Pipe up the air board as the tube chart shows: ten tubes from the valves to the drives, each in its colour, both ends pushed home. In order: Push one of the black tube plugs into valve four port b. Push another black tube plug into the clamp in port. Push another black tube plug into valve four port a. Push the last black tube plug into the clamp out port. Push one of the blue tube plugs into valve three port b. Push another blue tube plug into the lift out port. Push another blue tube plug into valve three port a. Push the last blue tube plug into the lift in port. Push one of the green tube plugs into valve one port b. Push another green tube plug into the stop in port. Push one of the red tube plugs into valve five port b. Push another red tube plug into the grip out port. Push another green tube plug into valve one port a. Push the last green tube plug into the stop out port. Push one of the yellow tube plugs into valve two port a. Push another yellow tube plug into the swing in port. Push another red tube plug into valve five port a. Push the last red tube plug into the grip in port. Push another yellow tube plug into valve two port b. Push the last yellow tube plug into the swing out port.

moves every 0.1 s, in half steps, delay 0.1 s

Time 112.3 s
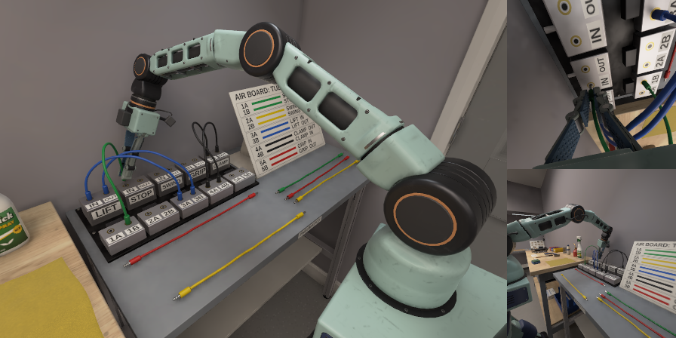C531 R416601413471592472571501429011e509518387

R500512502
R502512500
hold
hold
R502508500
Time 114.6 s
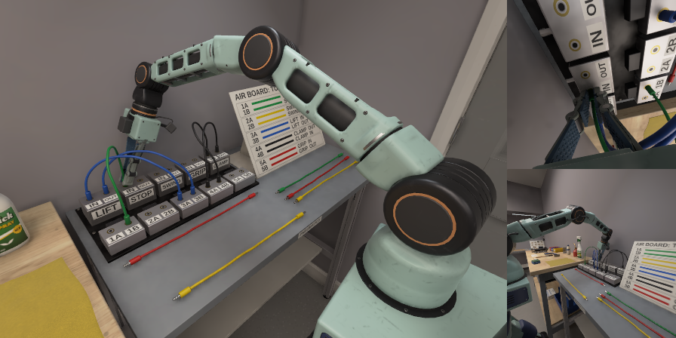C531 R416606413471592472571501429011e509520387

hold
R502500500500500500510
R502500500500500500509
hold
hold
R503492505
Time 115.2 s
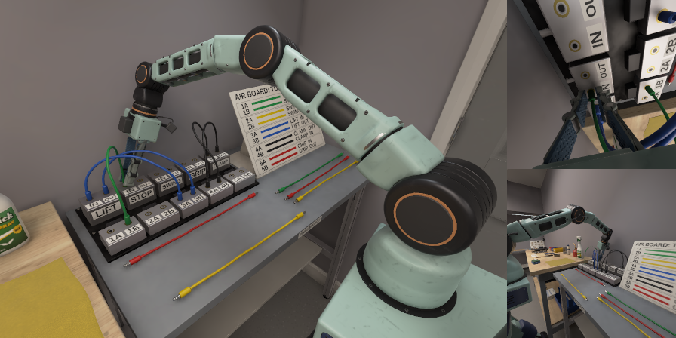C531 R416606413471592472571501429020e509520387

R517472516
R534456530503500497500
R556458544508502492500
R570466553513502487500
R589476558519502480500
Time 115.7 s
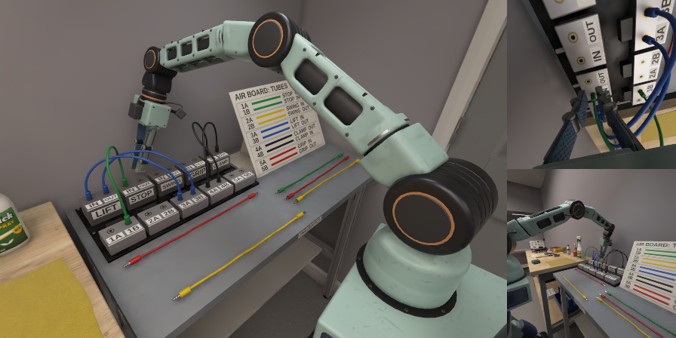C531 R425598420474594476570501429020e513514388

R601478550527502473500
R601470523533500464500
R596456491540496458500
R582448455543494455500
R575450431545492455500
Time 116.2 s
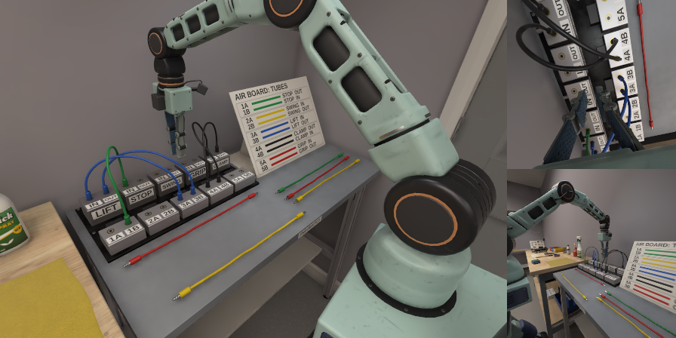C531 R452588426503600506571502429020e518496377

R574472429545492455500
R577500440545492455500
R583536460545494457500
R587562479542494460500
R588578494539496464500
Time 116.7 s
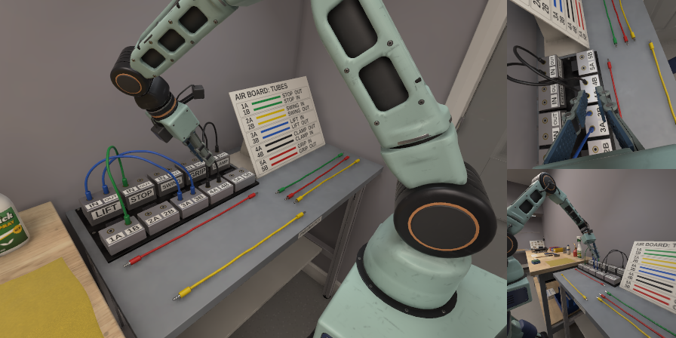C531 R473587411538581545575502434020e515483351

R583582503536496467500
R576582509533496471500
R569578512531496474500
R555564511525498479500
R539544507518498486500
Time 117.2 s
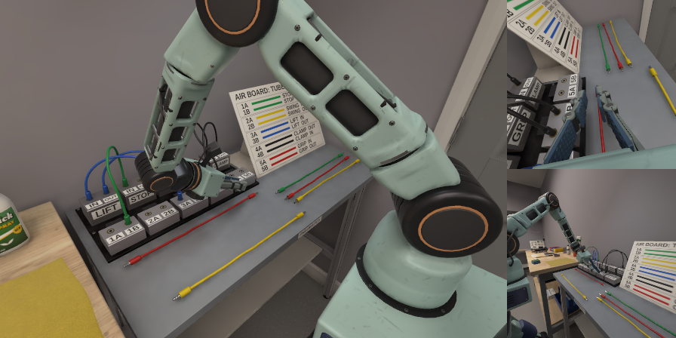C531 R493608413554550568578501437020e498497344

R520520503
R506506501502500499500
hold
hold
hold
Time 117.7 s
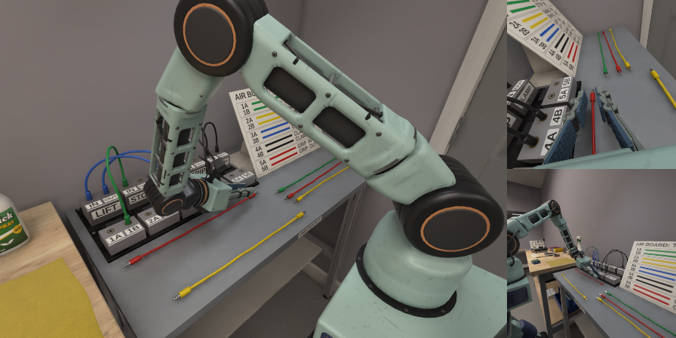C531 R497612414556542571578501438020e492505343

R507512514
R512526527
R512530527
R508524518
R508518510
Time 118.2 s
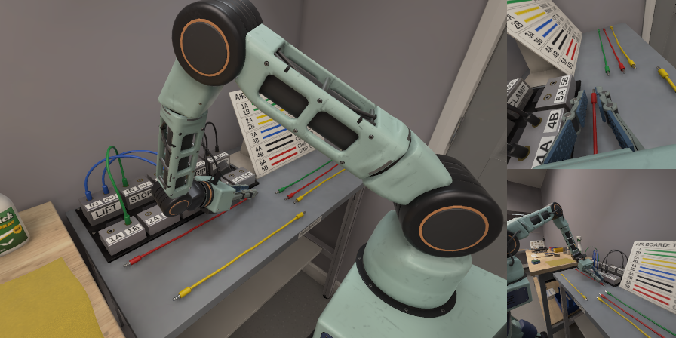C531 R499617419556542571578501438020e490508346

R506516508
R505512505
R501508502
R502504500
hold
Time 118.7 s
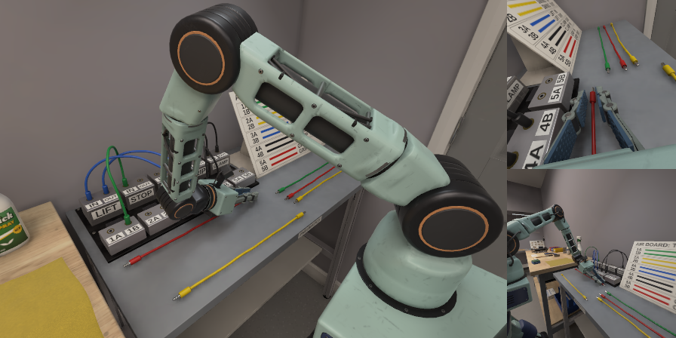C531 R500621420556542571578501438020e489511347

hold
R500500500500500500480
hold
hold
hold
hold
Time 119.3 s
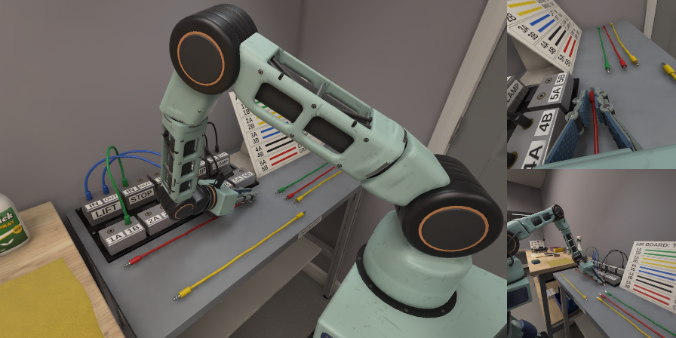C531 R500621420556542571578501438011e489511347

hold
hold
hold
R506478499490502508500
R515456499478502517500
R533448499467506527500
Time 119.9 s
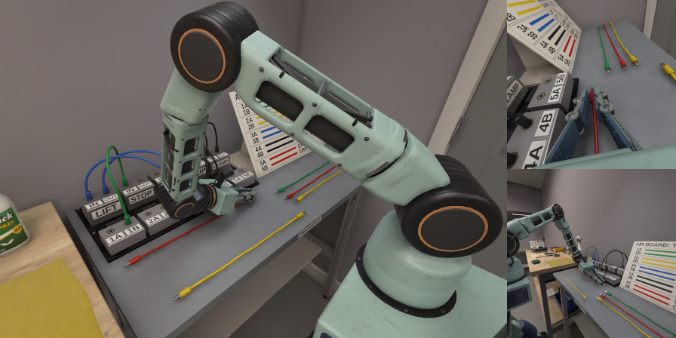C531 R501619420555545570578501438011e491508347

R546454498462508532500
R557460501455508537500
R567462505452506540500
R567468511456504539500
R564474515459500536500
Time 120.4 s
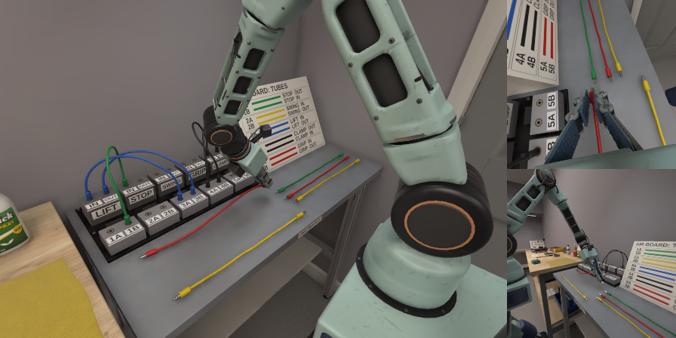C531 R515607421538582543574501433011e525479355

R561478518459500536500
R557480521461500534500
R545482527461502534500
R528486531458508538500
R506490536457516543500
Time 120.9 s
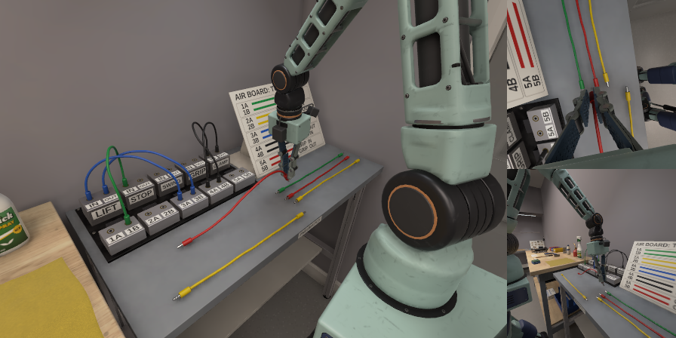C531 R531601425508599509574501432011e553472361

R475492537461528544500
R449496535468538540500e525542569
R427500532479548530500
R417502530487556522500
R418502526495562513500
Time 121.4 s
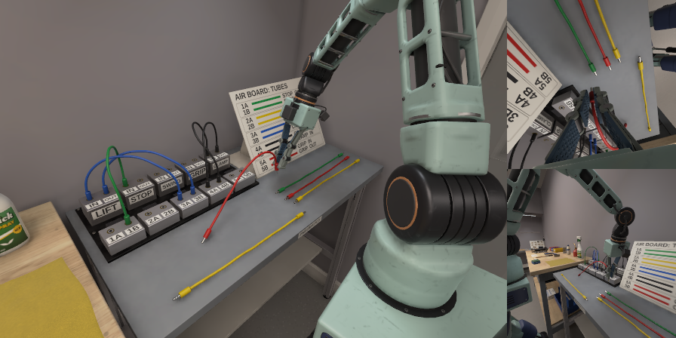C531 R523600435470594483551501414011e563481379

R423504523498562508500
R436504518499556504500
R451504515499546504500
R464506514501536504500
R472508514501526502500
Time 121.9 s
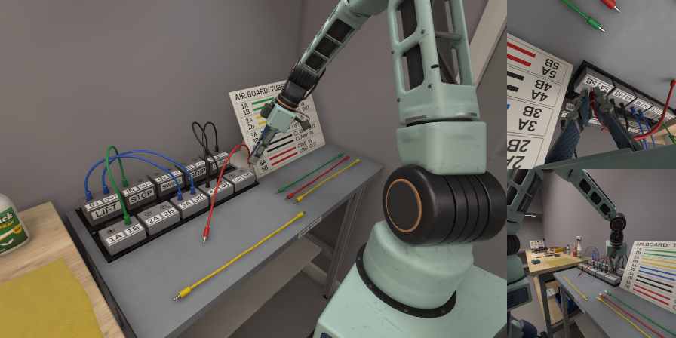C531 R504600441457590500501501400011e558481378

R478510513500516502500
R483510512500508500500
R490506508
hold
hold
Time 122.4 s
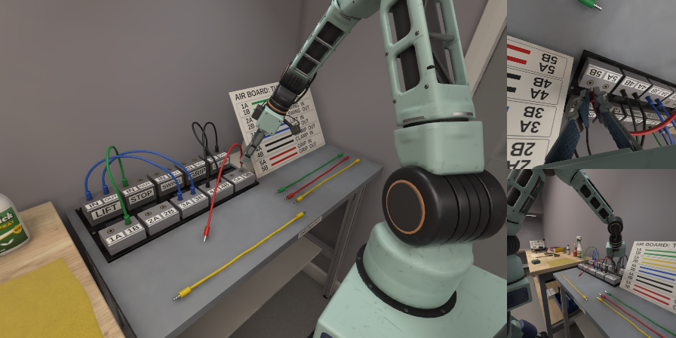C531 R499603445457590507487501401011e555482379

R500500498500500502500
hold
hold
R501510502
R501520502
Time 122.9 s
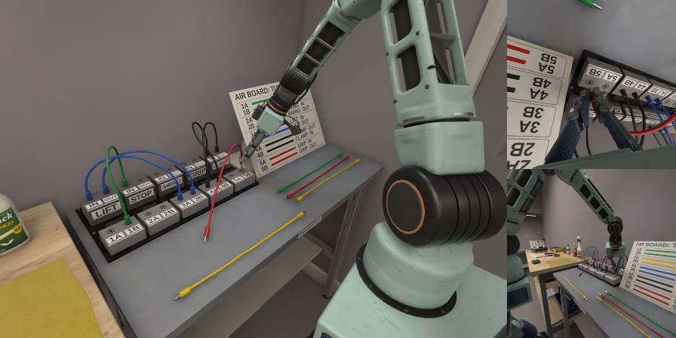C531 R499603444456590507487501401011e555482379

R501520502
R500512500
R500510498
R500510498
R500512500
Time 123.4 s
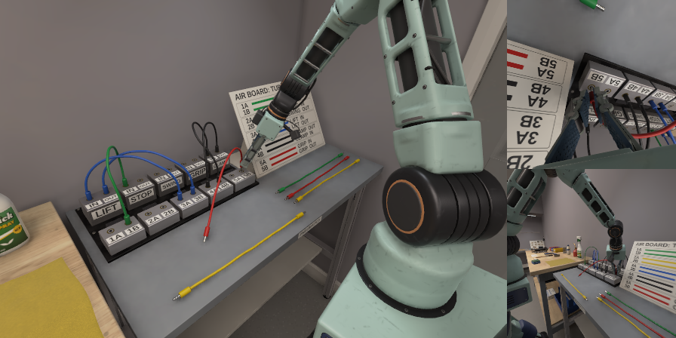C531 R499607445456590507487501401011e556484382

R500512500
hold
hold
hold
R500512498
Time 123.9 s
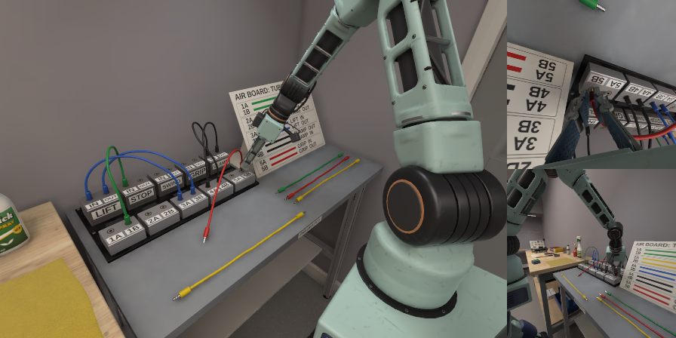C531 R499608445456589507487501401011e556484383

R502520499
R502520499499500498500
R503524497
R503526497
R503522497
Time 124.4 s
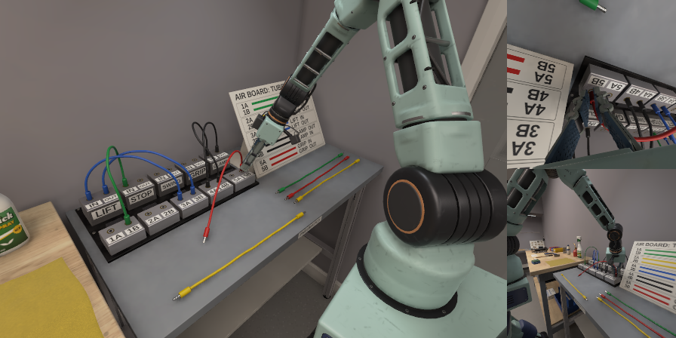C531 R499610444456589507487501401011e556485384

R503520497
R502518499
R502512499
R502504500
R502500500
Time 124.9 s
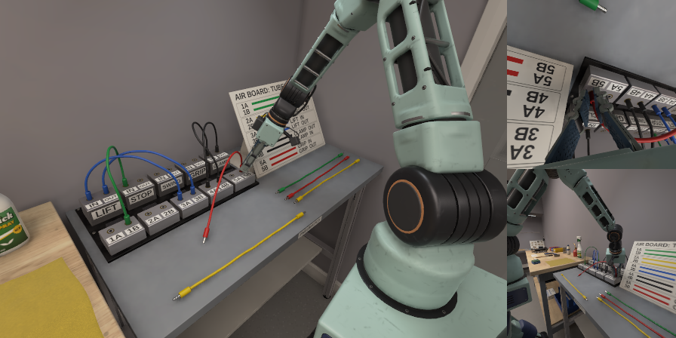C531 R499611444455589507487501401011e556486384

R502496500
hold
hold
R500500500
hold
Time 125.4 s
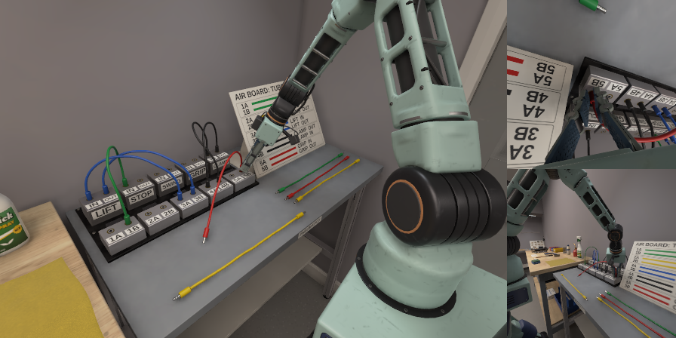C531 R499611445457590506487501401011e555485384

hold
hold
R500500500500500500510
R500500500500500500509
hold
hold
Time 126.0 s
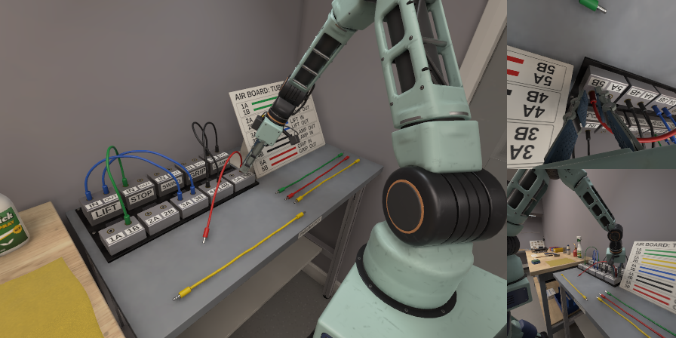C531 R499611445457590506487501401020e555485384

R507492497
R520472494500502498500
R529454482499510496500
R525446461496524489500
R516448440494538480500
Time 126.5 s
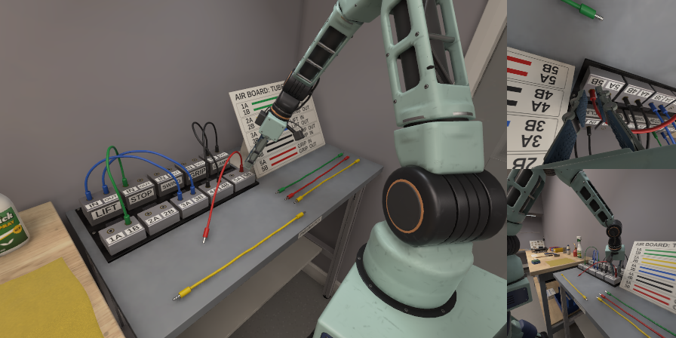C531 R502605443458590508483501401020e556481379

R504454427491548475500
R495464425490552473500
R486472425485554474500
R482478426483554476500
R479482430481554477500
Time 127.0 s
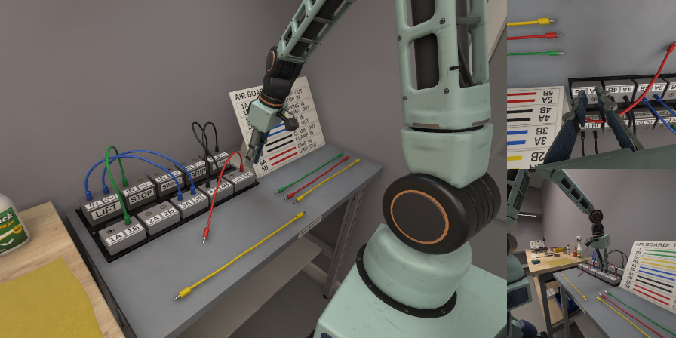C531 R503593424482597513443500418020e547470354

R474486433478556479500
R470494434477556482500
R466500435477556484500
R461506438474554488500
R458512441473554492500
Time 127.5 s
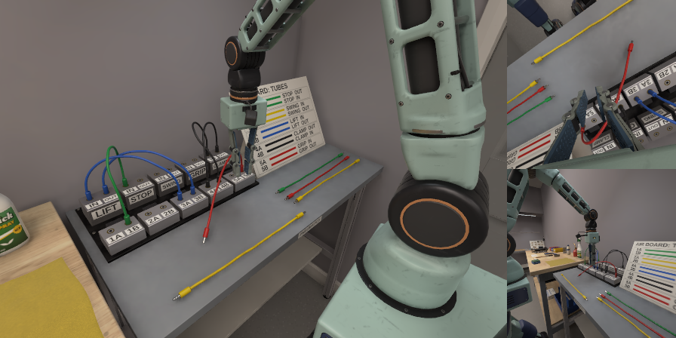C531 R495590406502600498410501457020e538471349

R456518443473556494500
R455524445474554498500
R455534447473556500500
R459540454475554502500
R460544458476554507500
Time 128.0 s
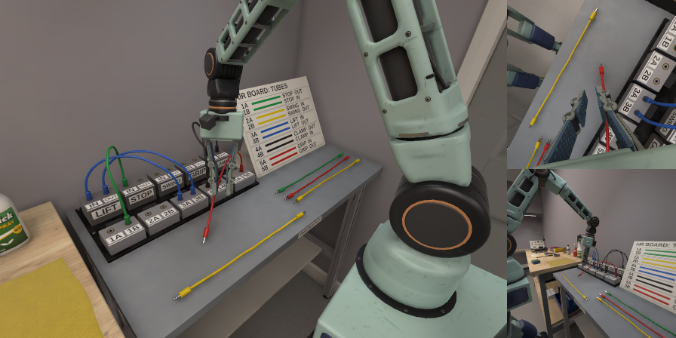C531 R483596390499596473400501508020e528477354

R465544465480548508500
R475540474484540507500
R483530484488528506500
R494514492495514505500
hold
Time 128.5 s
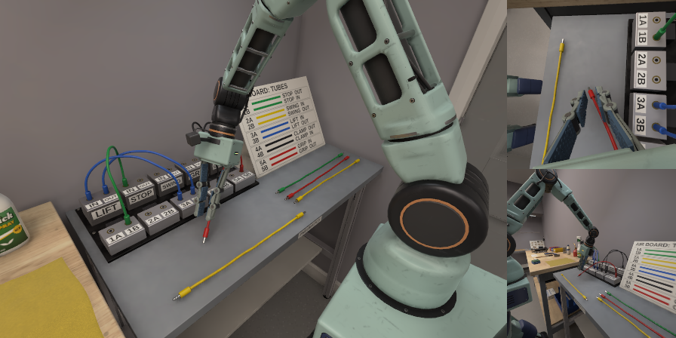C531 R475607382481590460411501546020e525481360

hold
hold
R500508498500484500500
R501518496500468500500
R500524498500464500500
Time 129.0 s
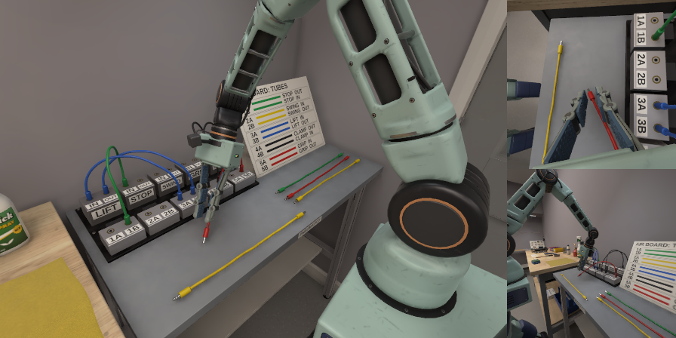C531 R475608381481589460410500544020e524482361

R500526498502470500500
R503526497502478500500
R503526497500486500500
R502522500
R502520500500498500500
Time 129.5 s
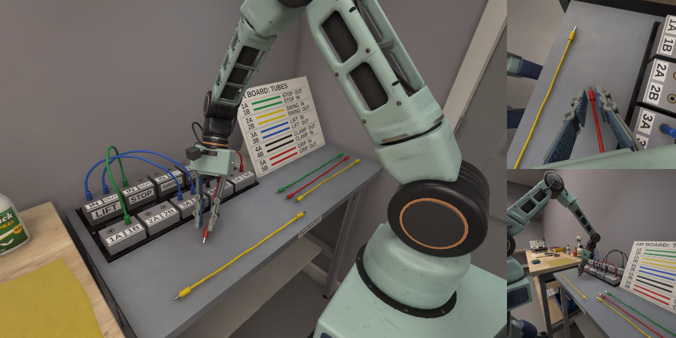C531 R475615381491590456402500520020e519487365

R500514498
R500510498500500500480
hold
hold
hold
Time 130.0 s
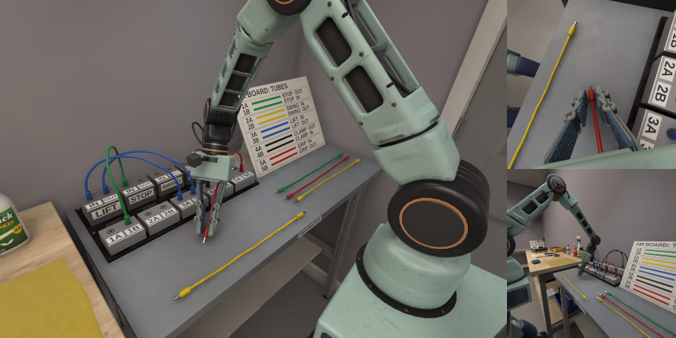C531 R476618380492589456402500519013e517489366

hold
hold
hold
hold
R501476506502502500500
R499450514504502499500
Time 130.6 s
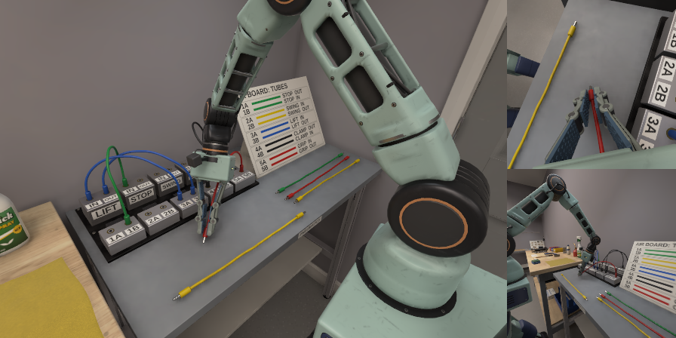C531 R476618380492590456402500519011e517489366

R497428524509504498500
R492418533513508497500
R488408544520512494500
R484404554525516491500
R477408564527518490500
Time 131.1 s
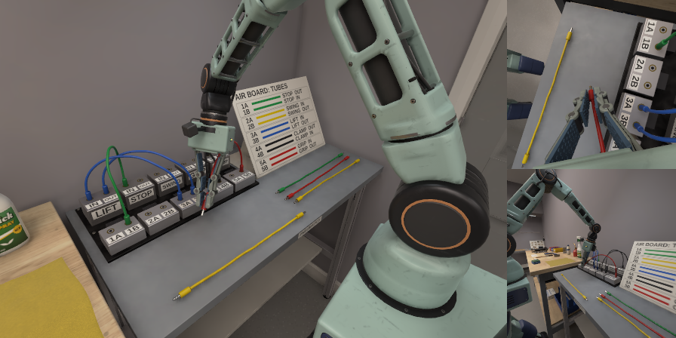C531 R474599388491594467403500526011e525480357

R471416573531520489500
R461432581532522487500
R451448589534524485500
R442478593535524483500
R435504594535526481500
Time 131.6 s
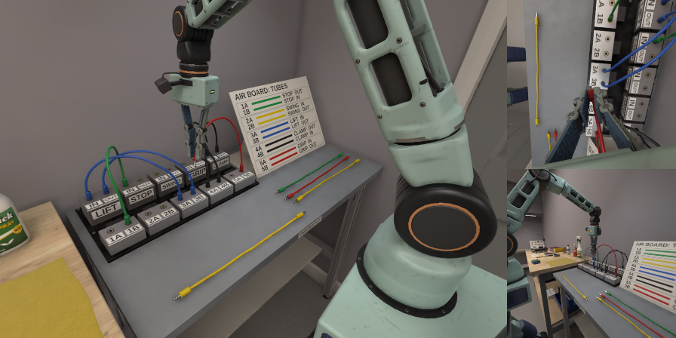C531 R465577409499600496410501545011e522479350

R439540585536526479500
R450570575536526478500
R469578573532524477500
R486572579527520480500
R500546580517514488500
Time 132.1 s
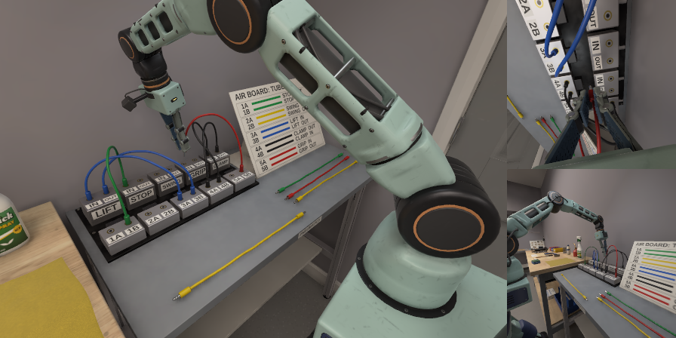C531 R451587431522595524424501565011e498502355

R506520573510508494500
R511512560
R509518543502502500500
R506520526
R505518515
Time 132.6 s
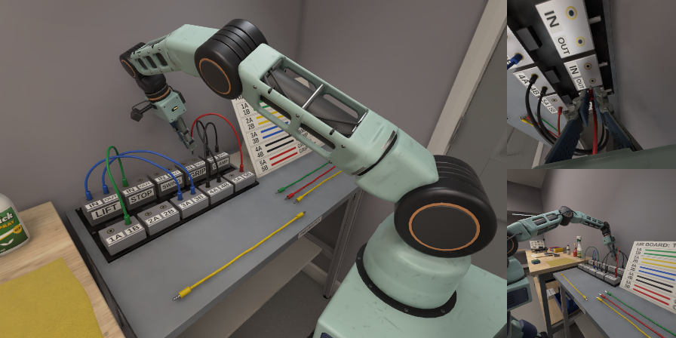C531 R452594448530591530430500571011e493518366

R504512507
hold
hold
hold
hold
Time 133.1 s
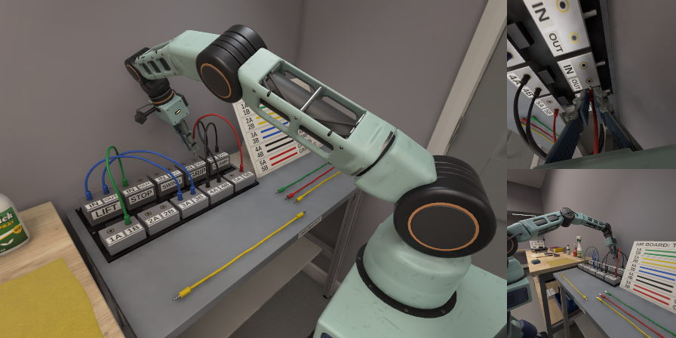C531 R453597450530590530430499571011e493520367

R499510498
R499518498
R498518500
R498512500
R500510500
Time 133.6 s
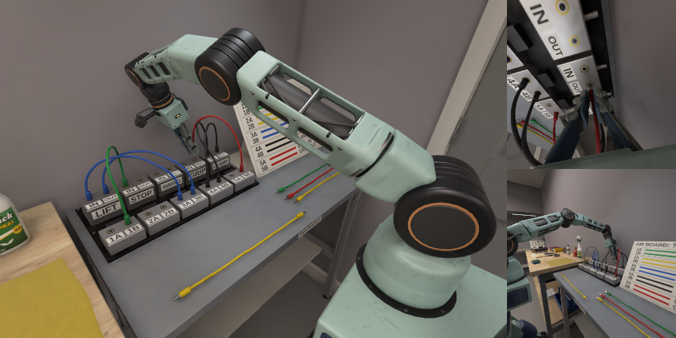C531 R453600450530590530430499571011e492521367

R500512500
R500512498
R500514498
hold
hold
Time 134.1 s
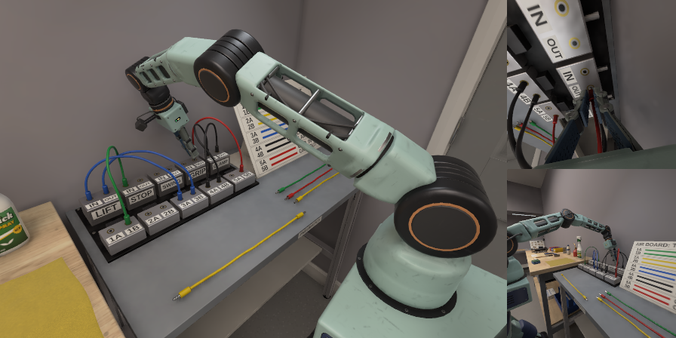C531 R453602450530590531430499571011e492521367

hold
R502508500
R502514500
R502522499
R502526499
R505532497
R504534499
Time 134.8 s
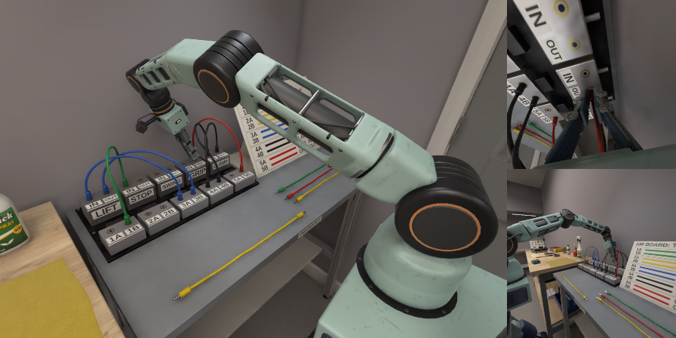C531 R453603450529590532430498571011e492522366

R504528499
hold
R504526499
R502516499
R502506500
R502502500
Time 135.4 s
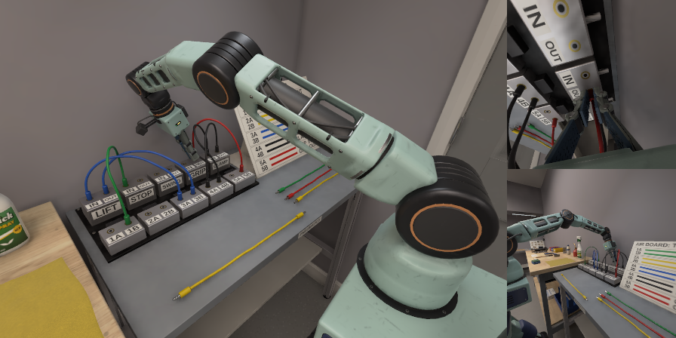C531 R453604450530590532429498571011e491522366

R502498500
R502496500
hold
hold
R502496500500500500510
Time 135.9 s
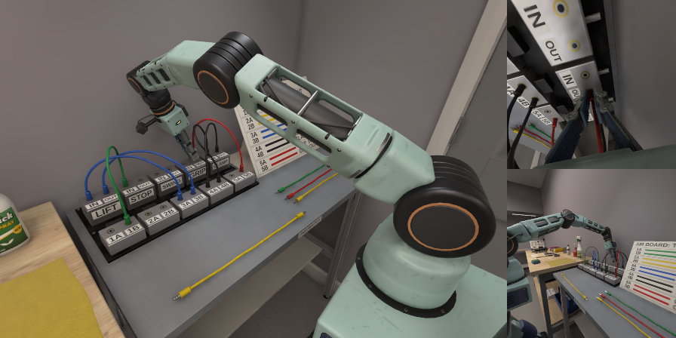C531 R453604450530591530430499571011e492522367

R502496500500500500509
hold
hold
R492490492
R484470482498500500500
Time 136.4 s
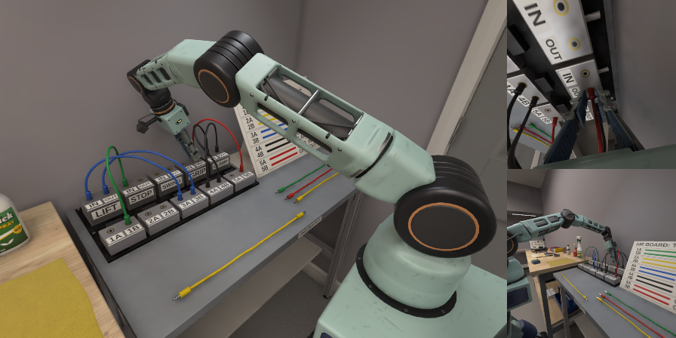C531 R453603450530591530430499571020e492522367

R478442472495500503500
R479422464490500508500
R488402462484500515500
R502392464479500522500
R520390466473500527500
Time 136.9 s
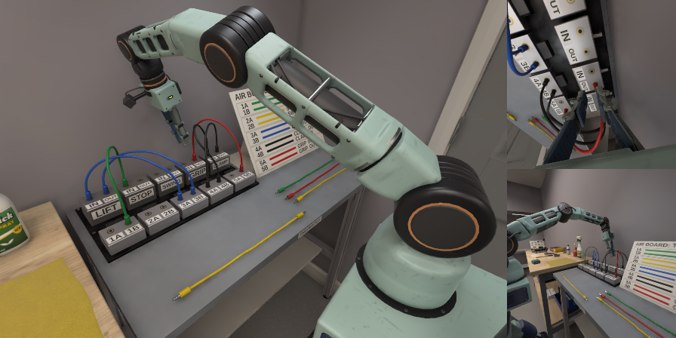C531 R449584441522595522430499571020e495513365

R538392468466500533500
R563414476461500536500
R593448489461500536500
R609486498461500536500
R616518506464500533500
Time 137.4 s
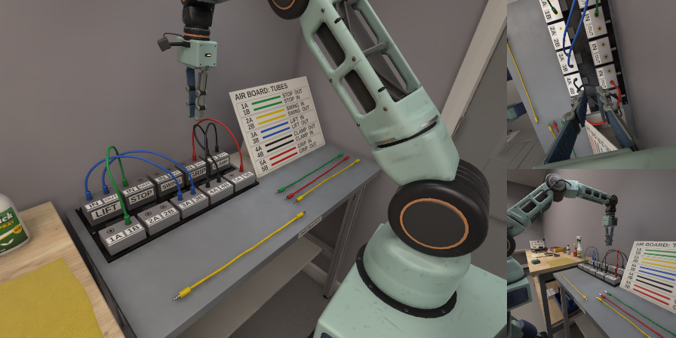C531 R465563435491599492429499571020e518490367

R614542512467500529500
R608556511469500528500e554508551
R604566510471500526500
R598572510474500525500
R596578510472500524500
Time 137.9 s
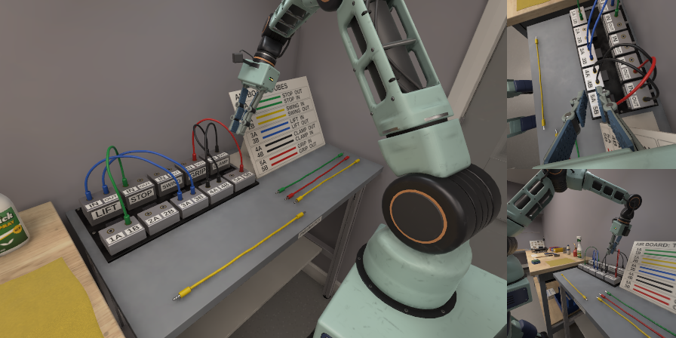C531 R495576437465586464429500570020e536487379

R592580509472500524500
R588582508474500525500
R588582508474500525500
R586582508476500525500
R580580508476502525500
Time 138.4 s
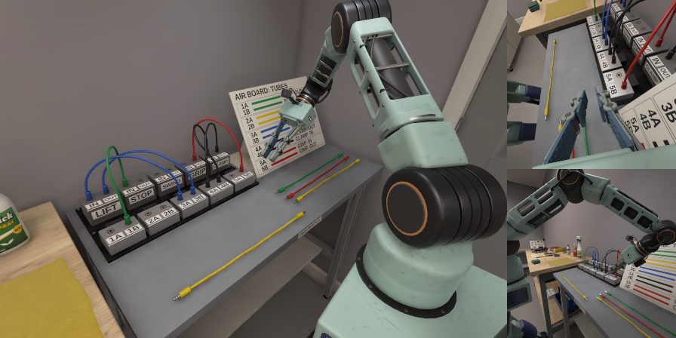C531 R520598439447564444429501570020e551506401

R572570506479502522500
R560558506484500517500
R538536503490500510500
R516518500
hold
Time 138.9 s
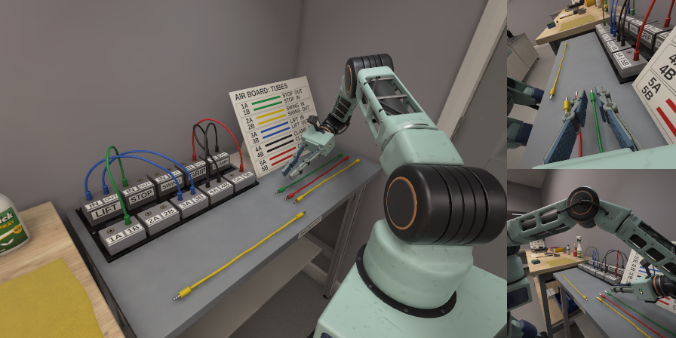C531 R535613440438545436429501570020e567531414

hold
R500500500500500500500
R495508495
R487522485500498500500
R482530479500496500500
